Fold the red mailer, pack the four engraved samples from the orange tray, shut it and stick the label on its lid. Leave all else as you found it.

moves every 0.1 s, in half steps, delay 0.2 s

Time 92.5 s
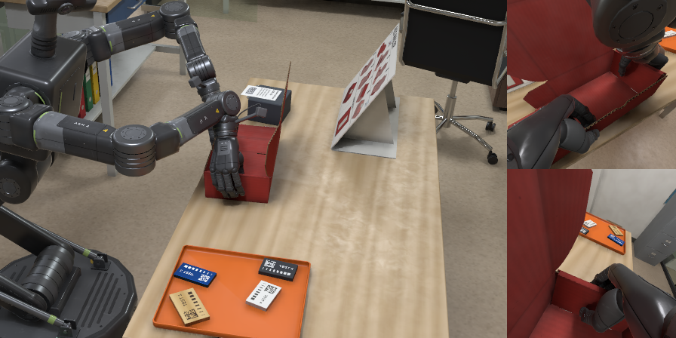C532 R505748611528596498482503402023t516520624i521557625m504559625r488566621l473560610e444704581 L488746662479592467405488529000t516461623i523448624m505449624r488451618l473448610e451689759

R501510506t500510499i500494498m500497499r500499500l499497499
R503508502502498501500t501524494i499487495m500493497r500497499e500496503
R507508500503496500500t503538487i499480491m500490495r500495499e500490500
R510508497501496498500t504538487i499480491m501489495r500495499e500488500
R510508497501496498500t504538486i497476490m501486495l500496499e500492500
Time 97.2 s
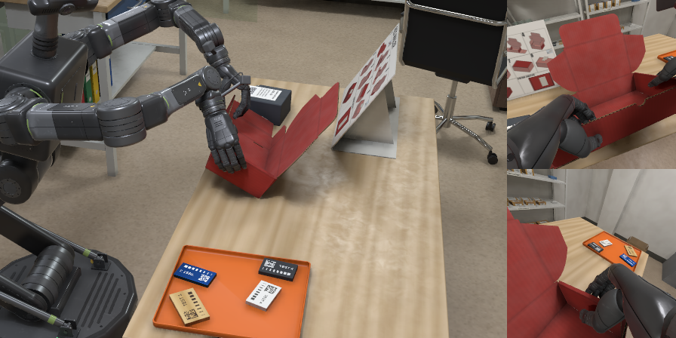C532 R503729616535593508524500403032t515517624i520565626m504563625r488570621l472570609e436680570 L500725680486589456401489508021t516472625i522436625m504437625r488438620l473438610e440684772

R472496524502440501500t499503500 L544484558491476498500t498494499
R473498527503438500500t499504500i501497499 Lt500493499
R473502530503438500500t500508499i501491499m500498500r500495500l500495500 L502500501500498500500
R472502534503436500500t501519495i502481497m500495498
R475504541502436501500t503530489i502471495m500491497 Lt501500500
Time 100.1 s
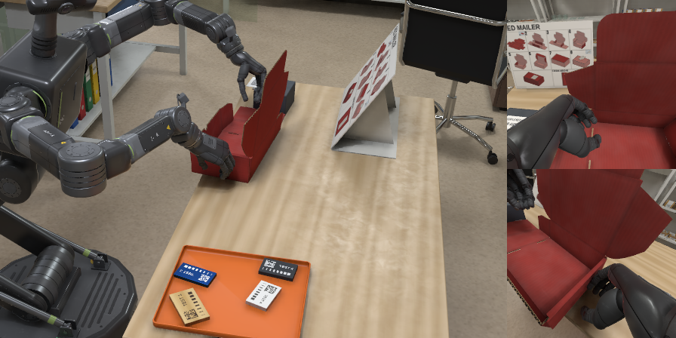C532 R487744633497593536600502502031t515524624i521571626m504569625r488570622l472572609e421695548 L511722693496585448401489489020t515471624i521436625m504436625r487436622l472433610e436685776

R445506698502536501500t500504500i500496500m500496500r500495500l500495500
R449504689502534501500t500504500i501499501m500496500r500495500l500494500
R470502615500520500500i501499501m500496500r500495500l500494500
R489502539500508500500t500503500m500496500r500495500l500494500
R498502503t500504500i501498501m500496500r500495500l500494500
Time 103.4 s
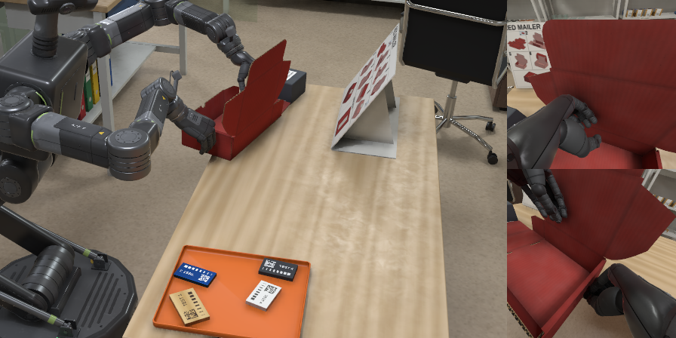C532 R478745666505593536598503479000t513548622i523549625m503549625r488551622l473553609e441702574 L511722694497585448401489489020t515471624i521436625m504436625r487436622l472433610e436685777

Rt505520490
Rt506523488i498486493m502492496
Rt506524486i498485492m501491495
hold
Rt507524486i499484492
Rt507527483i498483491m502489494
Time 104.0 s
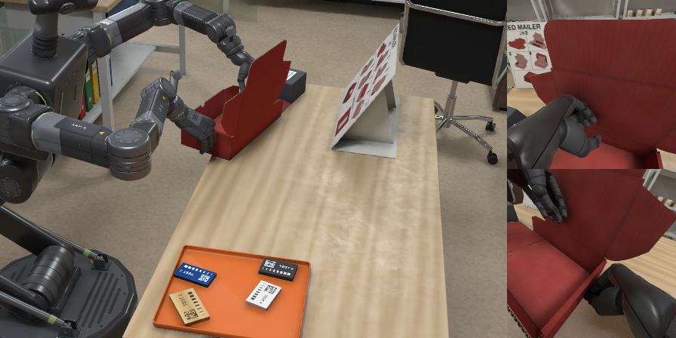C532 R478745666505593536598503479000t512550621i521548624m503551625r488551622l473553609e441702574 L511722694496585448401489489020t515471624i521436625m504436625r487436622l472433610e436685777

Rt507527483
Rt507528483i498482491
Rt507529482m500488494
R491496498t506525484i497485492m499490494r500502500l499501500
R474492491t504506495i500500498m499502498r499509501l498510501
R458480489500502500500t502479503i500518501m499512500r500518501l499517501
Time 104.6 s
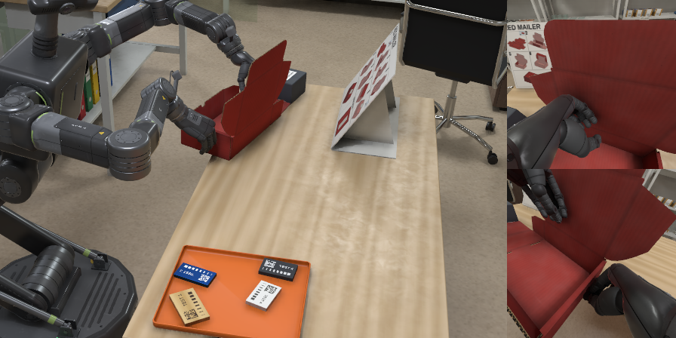C532 R478745666505593536598503479000t513550621i521548625m506552626r488551622l473553609e441702574 L511722694496585448401489489020t515471624i521436625m504436625r487436622l472433610e436685777

R446464495500506500500t502471505i500526502m500517501r500520500l500520500e502474501 L497496498
R444448508500510500500t502469505i500519502m500514501r501513499l501514499
R444438521500514500500i499513500m500513500r500508499l501508499
R451436533500514500500l501504499
R455436547499514502500m500505500e519446572
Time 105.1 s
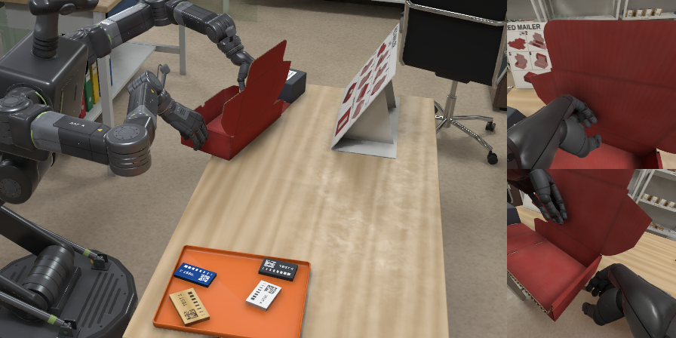C532 R467737666507593536597502474030t515523625i522570626m504568625r488572622l472574610e442696577 L511722694496585448401489489020t515471624i521436625m504436625r487436622l472433610e436685777

R473450557499512502500e514432575
R499472569500510500500e511444583
R519494574500508500500e512474581
R530500577500506500500e512496581
R530500577500504500500e506490579
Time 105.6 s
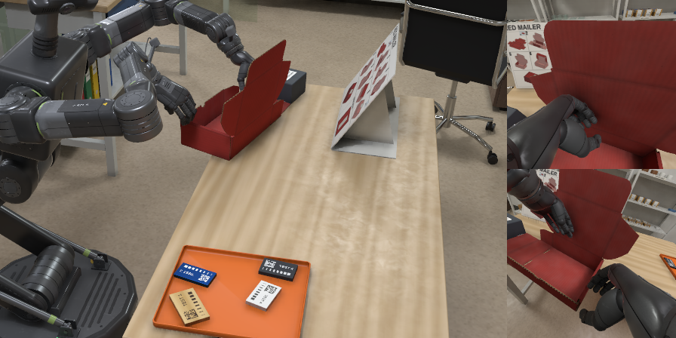C532 R462726680511593535593503464040t515519625i521574625m504574625r487575622l473577609e446683596 L511722694496585448401489489020t515471624i521436625m504436625r487436622l472433610e436685776

R529500579501504498500e498474580
R523498567501504498500e494474568
R513498537
hold
hold
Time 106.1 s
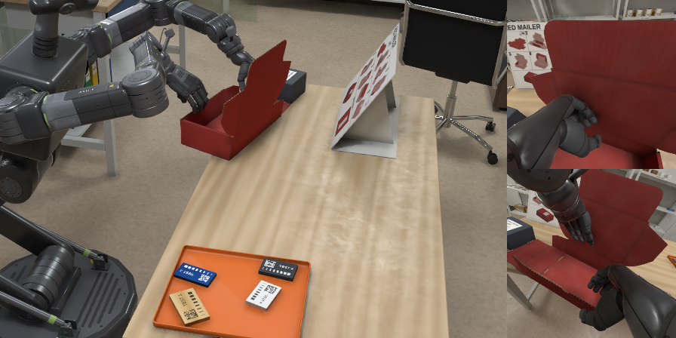C532 R469727698512593534592503460040t515519625i521574625m504574625r487575622l473577609e446680613 L511722694497585448401489489020t515471624i521436625m504436625r487436622l472433610e437685776

hold
hold
hold
hold
R497498498
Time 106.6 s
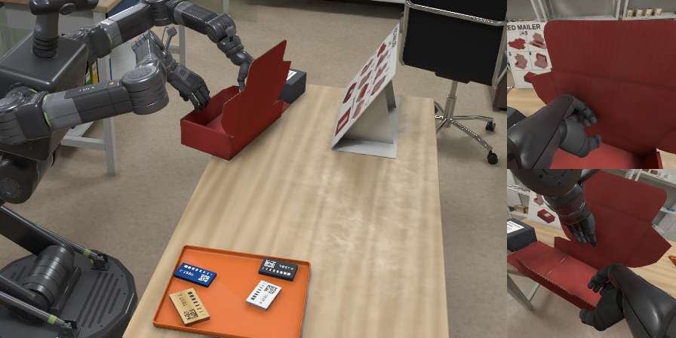C532 R469727698512593535592503460040t515519625i521574625m504574625r487575622l473577609e446680612 L511722694497585448401489489020t515471624i521436625m504436625r487435622l472433610e437685776

hold
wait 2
R501522498
R503548500
R505566504
R505564504e510552507
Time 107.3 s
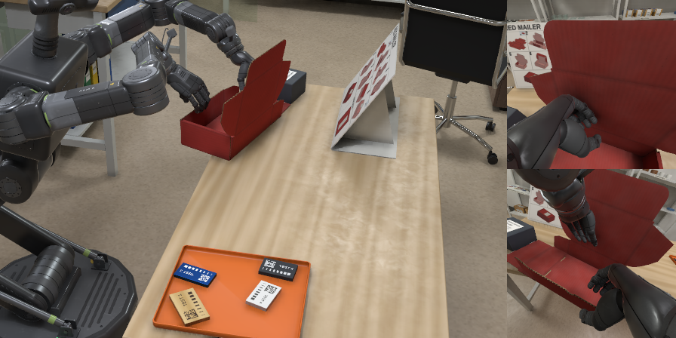C532 R470733698512593534592503461040t515519625i521574625m504574625r487575622l473577609e446682612 L511722694497585448401489489020t515471624i521436625m504436625r487436622l472433610e437685776

R505556504e510560507
R503548502e508562503
R502528501e503542502
hold
hold
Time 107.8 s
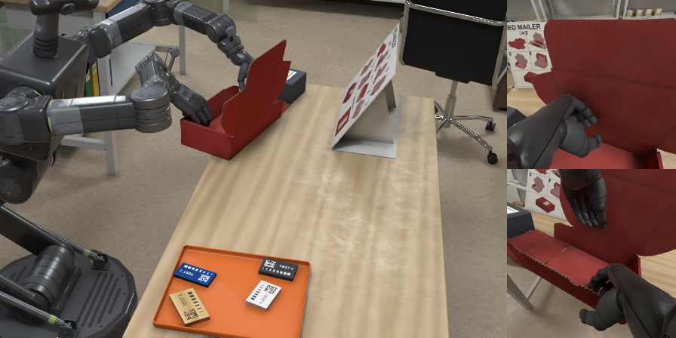C532 R471745699512593535592503461040t515519625i521574625m504574625r487575622l473577609e448695614 L511722694497585448401489489020t515471624i521436625m504436625r487436622l472433610e437685776

hold
hold
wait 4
Rt500506500i500495500m500495500r500495500l500495500
hold
Rt500506500i500495500m500495500r500495500l500495500
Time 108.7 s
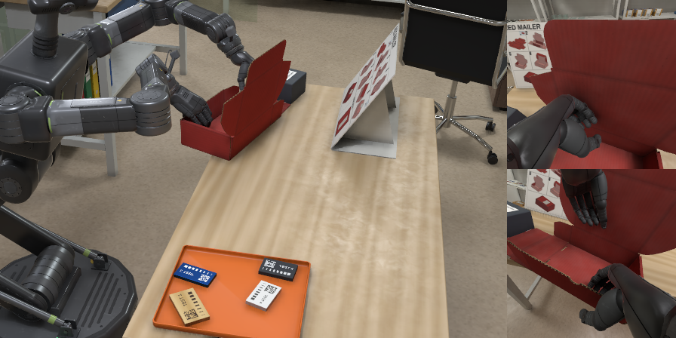C532 R471745699512593535592503460038t515520625i521573625m504573625r487574622l473576609e448695614 L511722694496585448401489489020t515471624i521436625m504436625r487435622l472433610e437685776

Rt500505500i500495500m500495500r500495500l500495500
Rt500505500i500495500m500495500r500495500l500495500
Rt500505500i500495500m500495500r500495500l500495500
Rt500505500i500495500m500495500r500495500l500495500
Rt500505500i500495500m500495500r500495500l500495500
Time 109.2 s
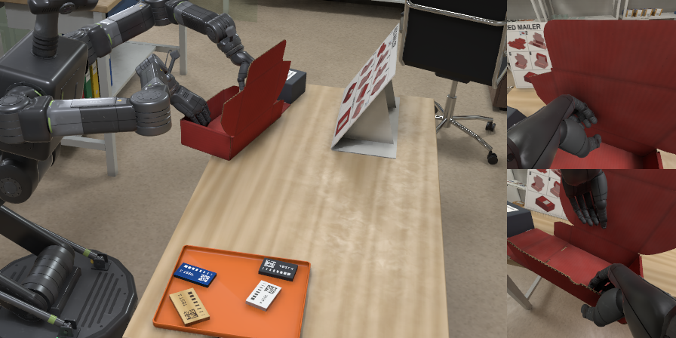C532 R471745699512593535592503460021t515529625i521565625m504565625r487565622l473568609e448695614 L511722694496585448401489489020t515471624i521436625m504436625r487435622l472433610e437685776

Rt500505500i500495500m500495500r500495500l500495500
Rt500505500i500495500m500495500r500495500l500495500
Rt500505500i500495500m500495500r500495500l500495500
Rt500505500i500495500m500495500r500495500l500495500
Rt500505500i500494500m500495500r500495500l500495500
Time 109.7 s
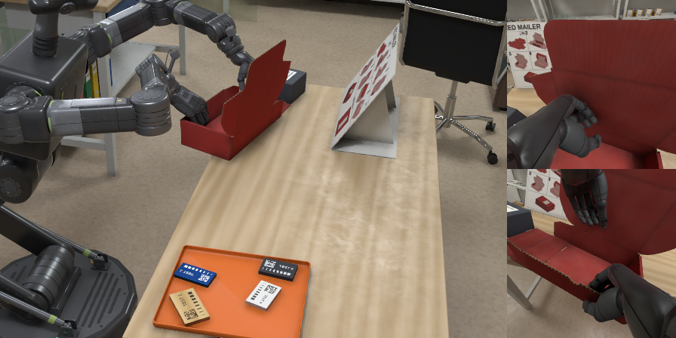C532 R471745699512593535592503460005t515537625i521557626m504557626r487557622l472559609e448695614 L511722694496585448401489489020t515471624i521436625m504436625r487436622l472433610e437685776

Rt500505500i500494500m500494500r500495500l500495500
Rt500508497i500496498m500498499r500495500l500494500
Rt502523490i499488494m500495496
Rt505535480i499482490m501492494r501495498
Rt505537477i499480489m501490494r501493497
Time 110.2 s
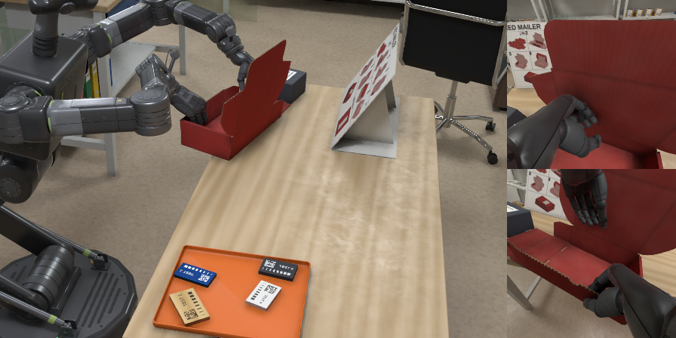C532 R471745699512593535592503461000t515540625i521554626m504553625r487552622l472552609e448695614 L511722694497585448401489489020t515471624i521436625m504436625r487436622l472433610e437685776

R498496496t505537479i500479490m501489495l500499500
Rt505536479
Rm500490495
R498498499i500478489
hold
hold
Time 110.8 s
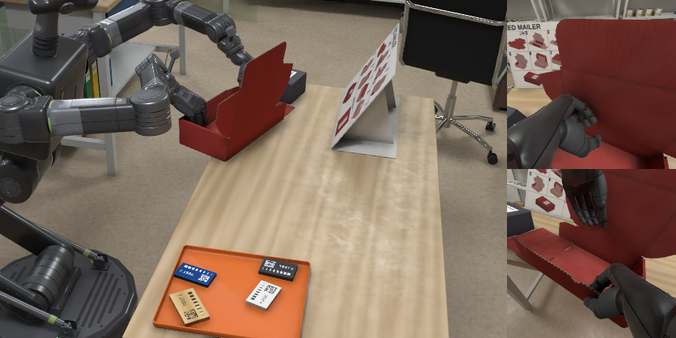C532 R471745699512593534592502461000t516541624i520554625m504552625r487550622l472550609e448695613 L511722694496585448401489489020t515471624i521436625m504436625r487436622l472433610e437685776

R502492474502498501500 L480482540500498500500
R507488448502494501500 L468470583500494500500
R511486426500492500500 L481474616503480500500
R509490422500490500500e493494415 L509494619506468499500
R511494418500492500500e488494412 L533506617508458499500
R511498418500492500500e484498411 L541512613508456499500
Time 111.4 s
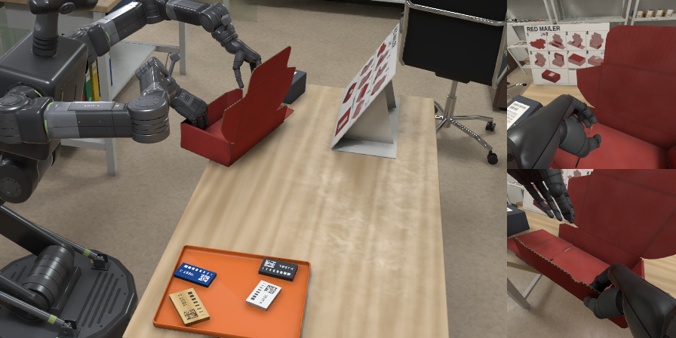C532 R473743687511593535594502465000t516541624i520554625m504552625r487550621l472550609e448695599 L509719714503586449403490477020t515471624i521436625m504436626r487435622l472433610e426687786

R510498420500490500500e479502414 L541512613508454499500
R508496419499490502500e474502414 L541514615508452499500
R507496420500490500500e469502417 L538510613510454497500
R507498420500492500500e465502417 L535512613511454498500
R507500420500492500500e461504419 L535512613508452499500
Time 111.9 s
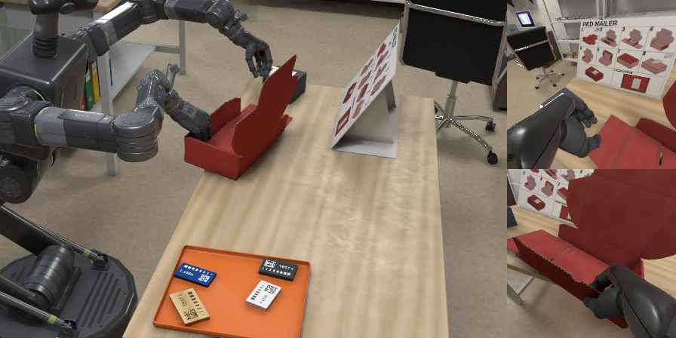C532 R475743668508593536596502473000t516541624i520554625m504552625r487549621l472550609e442694577 L520723743522589460419493441020t515471624i521436625m504436626r487435622l472433610e422689789

R507498420502490501500e454504421 L538514613508452499500e513496492
R506500418502490501500t503536479r502494497 L542514614508452499500e518494486
R504500418500490500500 L542506608510456497500e527492480
R501500418499492502500 L526502572507472498500
R497498420500492500500 L510498527
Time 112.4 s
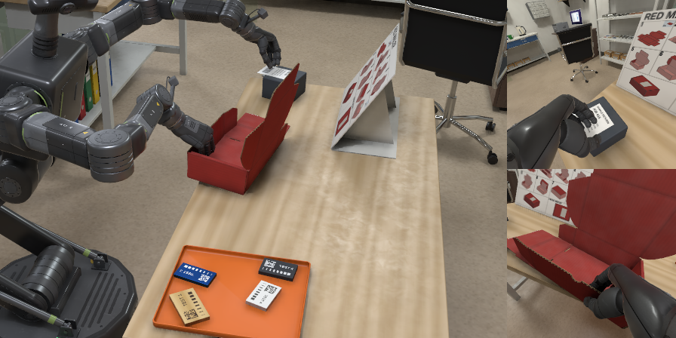C532 R477743648505593537598502481000t516541624i520554625m504552625r488549621l472550609e430695557 L531726772535591477449499414020t515471624i521436625m504435626r487435622l472433610e425688787

R495496419500490500500
R494498418500490500500 L498496496
R495498419500490500500 L498496496500498500500
R494498421500490500500 L498498499
R497496420500490500500e434498458
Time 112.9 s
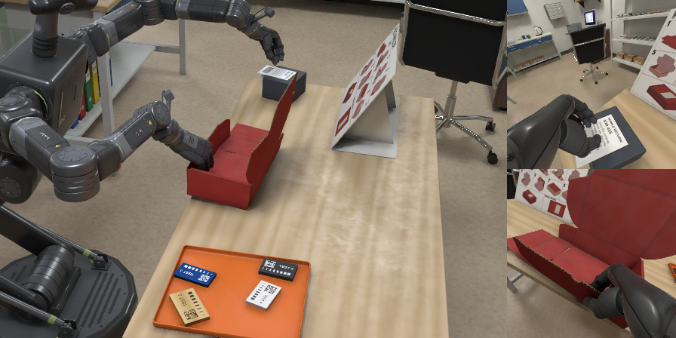C532 R476743628502593537599502490000t516541624i520554625m504552625r488549621l472550609e414697542 L532726775537591480453500412020t515471624i521436625m504435626r487435622l472433610e426688786

R498496419500492500500e435496464
R498498419500492500500m500492496r501495497
R496502425500492500500
R496510442500492500500
R497516460
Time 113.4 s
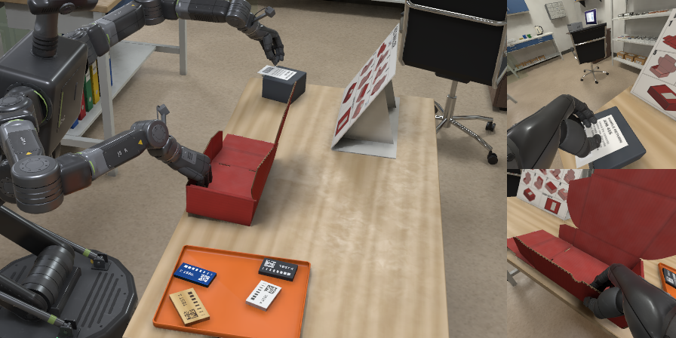C532 R476743607499593537600502498000t516541624i520554625m504552625r488550621l472550609e398698533 L532726776537591480453500412020t515471624i521436625m504435626r487435622l472433610e426688786

R497514480
hold
R498498499499500502500
R498498499
hold
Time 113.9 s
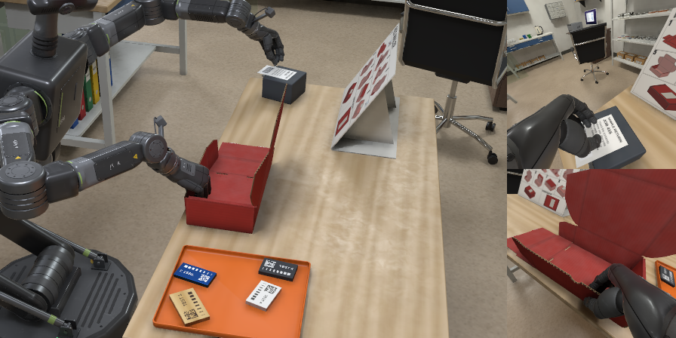C532 R476746604498593536600502500000t516541624i520554625m504552625r488550621l472550609e394699531 L532727776537591480453500412020t515471624i521436625m504435626r487435622l472433610e426688786

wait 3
R497500500 L498496496
Rt502536480r501495498
hold
hold
Li500499500
